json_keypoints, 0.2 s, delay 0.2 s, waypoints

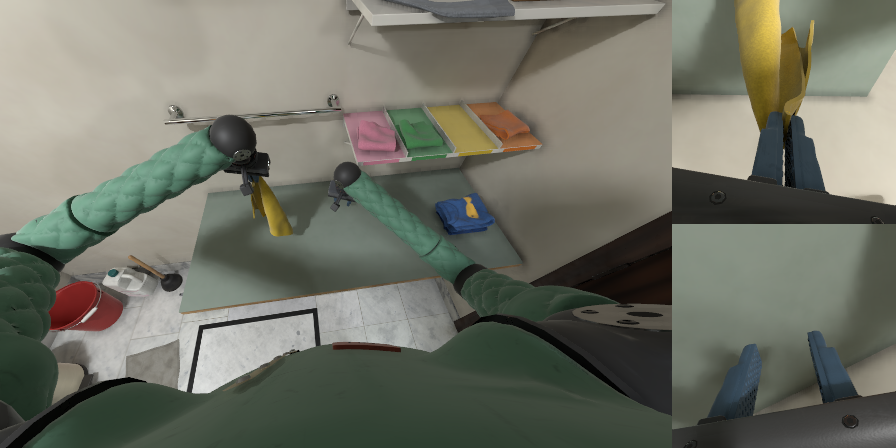R 719 -126 914, 31 0 -95, 33 94 11, 40. L 661 157 1138, 42 10 -90, 13 98 16, 4. Base. Head -9 54. Camera 135 -10 1603, 57 -9 -82, -15 -99 0
{"right": {"points": [681.5, -125.8, 1027.8, 708.8, -153.8, 910.4, 728.5, -97.5, 916.9]}, "left": {"points": [610.2, 145.0, 1245.7, 662.2, 168.5, 1139.5, 659.1, 144.6, 1135.5]}, "base": [0.0, 0.0, 0.000], "head": [-0.151, 0.949]}

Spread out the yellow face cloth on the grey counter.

{"right": {"points": [681.0, -127.1, 1028.1, 708.6, -154.2, 910.6, 728.3, -98.0, 917.6]}, "left": {"points": [612.6, 144.4, 1247.7, 658.5, 167.6, 1138.6, 661.3, 144.1, 1137.4]}, "base": [-0.1, 0.0, 0.000], "head": [-0.152, 0.947]}
